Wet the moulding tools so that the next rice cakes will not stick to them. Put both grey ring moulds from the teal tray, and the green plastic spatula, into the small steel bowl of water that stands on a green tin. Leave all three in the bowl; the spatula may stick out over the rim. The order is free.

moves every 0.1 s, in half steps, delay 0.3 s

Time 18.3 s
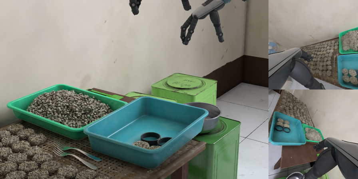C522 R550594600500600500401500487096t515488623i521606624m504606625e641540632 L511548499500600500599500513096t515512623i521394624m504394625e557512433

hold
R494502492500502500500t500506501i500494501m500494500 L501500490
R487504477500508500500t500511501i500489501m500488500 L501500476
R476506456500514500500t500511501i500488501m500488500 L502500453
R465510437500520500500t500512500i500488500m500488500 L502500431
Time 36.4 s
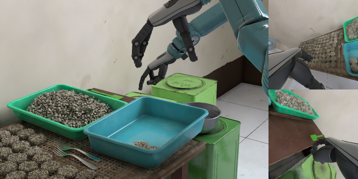C522 R513646634500600500402500522000t533578595i529610621m505540564e600559637 L512571474500600500599500513096t515512623i521394624m504394625e559561420

R438494505
R464496504
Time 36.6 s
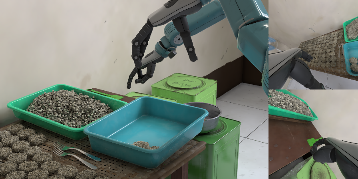C522 R502645636500600499402500522000t533578595i529610621m505540564e592562635 L512571474500600500599500513096t515512623i521394624m504394625e559561420

hold
R497498499
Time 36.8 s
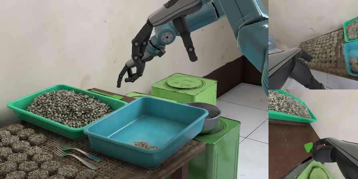C522 R494644636500600499402500522000t533578595i529610621m505540564e585566631 L512571474500600500599500513096t515512623i521394624m504394625e559561420

hold
hold
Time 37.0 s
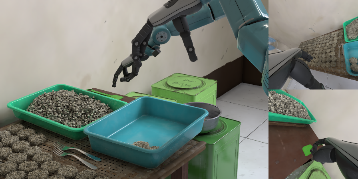C522 R491643637500600499402500522000t533578595i529610621m505540564e582567629 L512571474500600500599500513096t515512623i521394624m504394625e559561420

R498518501
R498536501
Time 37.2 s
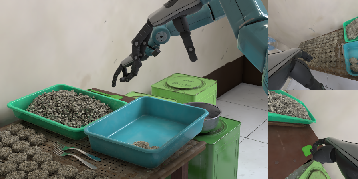C522 R491643637500600500402500522000t533578595i529610621m505540564e581567629 L512571474500600500599500513096t515512623i521394624m504394625e559561420

R500542500
R500538500
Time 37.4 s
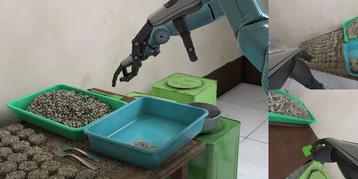C522 R491643637500600500402500522000t533578595i529610621m505540564e581567629 L512571474500600500599500513096t515512623i521394624m504394625e559561420

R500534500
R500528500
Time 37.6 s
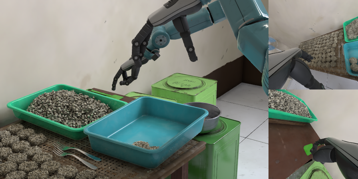C522 R491648637500600499402500522000t533578595i529610621m505540564e580569627 L512571474500600500599500513096t515512623i521394624m504394625e559561420

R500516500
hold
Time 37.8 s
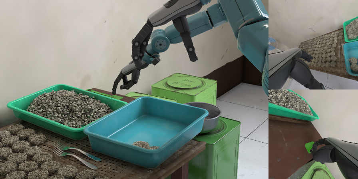C522 R491652637500600499402500522000t533578595i529610621m505540564e579571625 L512571474500600500599500513096t515512623i521394624m504394625e559561420

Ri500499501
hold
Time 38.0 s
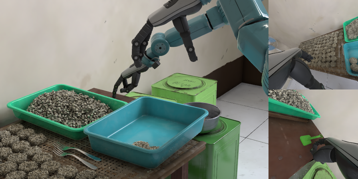C522 R491654637500600499402500522000t533578595i529610621m505540564e578573624 L512571474500600500599500513096t515512623i521394624m504394625e559561420

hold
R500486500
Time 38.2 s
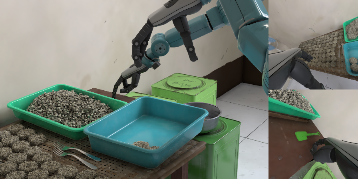C522 R491654637499600500402499522000t533578595i529610621m505540564e578573623 L512571474500600500599500513096t515512623i521394624m504394625e559561420

R499470496
R496464476
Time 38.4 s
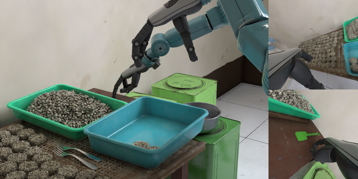C522 R491654637499600500402499522000t533578595i529610621m505540564e578573623 L512571474500600500599500513096t515512623i521394624m504394625e559561420

R491470451i500501500
R485482433
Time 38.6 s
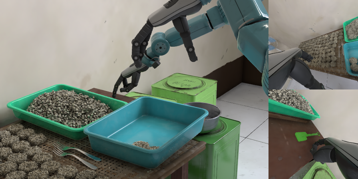C522 R491653637499600500402499522000t533578595i529609622m505540564e578573624 L512571474500600500599500513096t515512623i521394624m504394625e559561420

R483496427
R489518447
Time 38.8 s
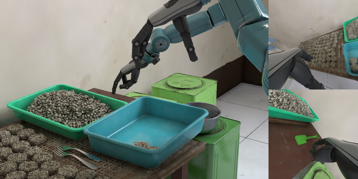C522 R490649633499600500402499522000t533578595i529609622m505540564e580571625 L512571474500600500599500513096t515512623i521394624m504394625e559561420

R496534476
R498538494
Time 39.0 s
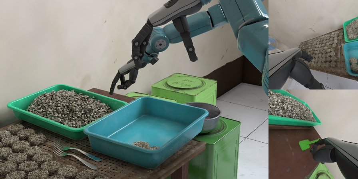C522 R488647626500600500402500522000t533578595i529610622m505540564e580572625 L512571474500600500599500513096t515512623i521394624m504394625e559561420

R499530498
R500516500
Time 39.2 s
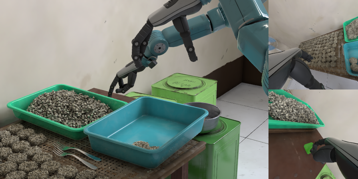C522 R488650621500600500402500522000t533578595i529610622m505540564e579575622 L512571474500600500599500513096t515512623i521394624m504394625e559561420

Ri500499500
hold
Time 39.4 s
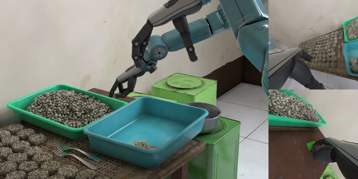C522 R487653621499600500402500522000t533578595i529610622m505540564e578577620 L512571474500600500599500513096t515512623i521394624m504394625e559561420

R504508499
hold
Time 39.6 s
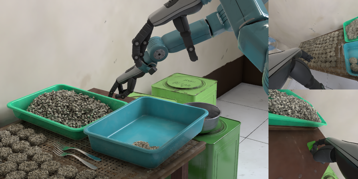C522 R487654621498600500402499522000t533578595i529612621m505540564e578577619 L512571474500600500599500513096t515512623i521394624m504394625e559561420

R508506497i499497501
R516504492i499496501
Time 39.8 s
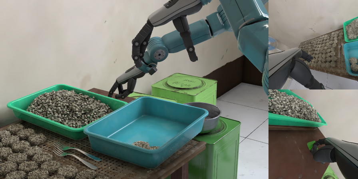C522 R487654621498600500402498522000t533578595i529612621m505540564e578577619 L512571474500600500599500513096t515512623i521394624m504394625e559561420

R531504485i499495501
R544504476
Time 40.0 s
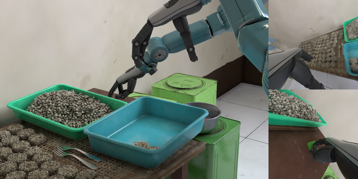C522 R487654621498600500402498522000t533578595i529612620m505540564e578577619 L512571474500600500599500513096t515512623i521394624m504394625e559561420

R556504468i500496502
R564504462i500495502
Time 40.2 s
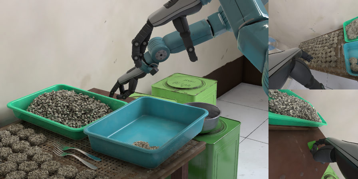C522 R489654620498600500402498522000t533578595i529612620m505540564e579578620 L512571474500600500599500513096t515512623i521394624m504394625e559561420

R569504459
R571506458
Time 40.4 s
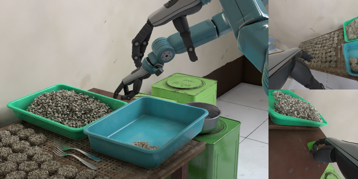C522 R492654618498600500402498522000t533578595i528611620m505540564e583578621 L512571474500600500599500513096t515512623i521394624m504394625e559561420

R572506460
R572506460i500496502
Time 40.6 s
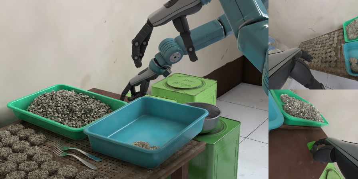C522 R498654614498600500402498522000t533578595i528611621m505540564e589578623 L512571474500600500599500513096t515512623i521394624m504394625e559561420

R569506459e545498506
R566506461
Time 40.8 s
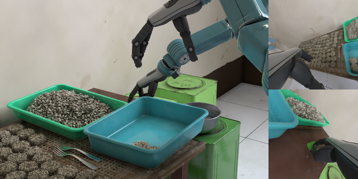C522 R507654609498600500402498522000t533578595i528610621m505540564e595579624 L512571474500600500599500513096t515512623i521394624m504394625e559561420

R557506467
R543506474
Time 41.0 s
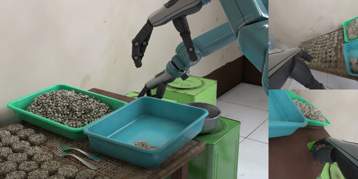C522 R513654605498600500402498522000t533578595i528610621m505540564e600579625 L512571474500600500599500513096t515512623i521394624m504394625e559561420

R529500483i501496501
R519492489
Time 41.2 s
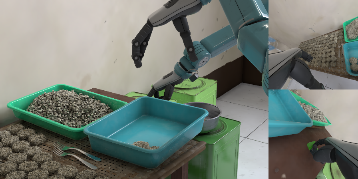C522 R518654602498600500402498522000t533578595i528610621m505540564e605579625 L512571474500600500599500513096t515512623i521394624m504394625e559561420

R513472494
R506448498i500499500
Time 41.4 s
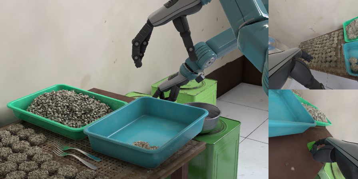C522 R523654599498600500402498522000t533578595i528610621m505540564e608579625 L512571474500600500599500513096t515512623i521394624m504394625e559561420

R502440499i499502499
R500450500i499503499
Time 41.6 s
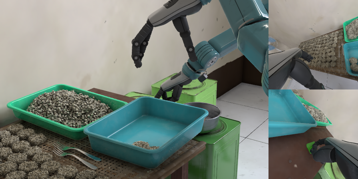C522 R525652598499600500402499522000t533578595i529607622m505540564e610578625 L512571474500600500599500513096t515512623i521394624m504394625e559561420

R500470500
R500488500i500502500
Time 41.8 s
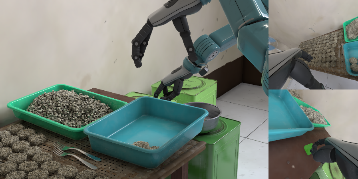C522 R525646598499600500402499522000t533578595i529606622m505540564e610576627 L512571474500600500599500513096t515512623i521394624m504394625e559561420

hold
hold
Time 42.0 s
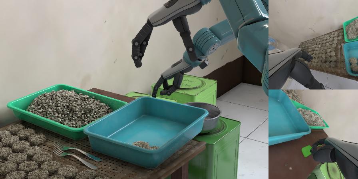C522 R525642598499600500402500522000t533578595i529609621m505540564e610573629 L512571474500600500599500513096t515512623i521394624m504394625e559561420

R500500500
hold
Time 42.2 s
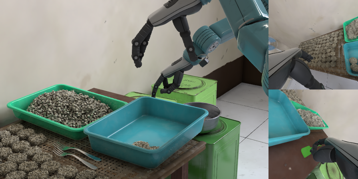C522 R526641597500600500402500522000t533578595i529609621m505540564e610572630 L512571474500600500599500513096t515512623i521394624m504394625e559561420

Rt499493507i498499500
Rt497473523i494498502m500501503
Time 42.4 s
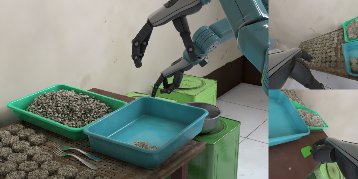C522 R525641597500600500402500522000t533578595i529610621m505540564e609572630 L512571474500600500599500513096t515512623i521394624m504394625e559561420

Rt491439531i491497502m501502507
Rt486424522i490496502m501501507
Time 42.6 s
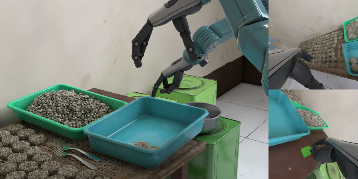C522 R525641597500600500402500522000t533578595i529610622m505540564e609572630 L512571474500600500599500513096t515512623i521394624m504394625e559561420

Rt485439508i492497501m501501506
Rt490462496m500502504
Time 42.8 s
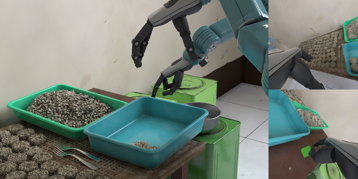C522 R525641597500600500402500522000t532564610i525610622m505541566e609572630 L512571474500600500599500513096t515512623i521394624m504394625e559561420

Rt495483496
hold
